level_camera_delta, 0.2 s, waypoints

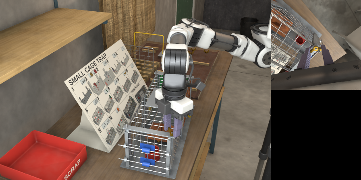R 97 551 696, 0 100 0, 58 0 -81, 31. Base. Camera 732, -1 51 86, 100 2 0

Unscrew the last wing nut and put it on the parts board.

R500500500500448500469 B500499500
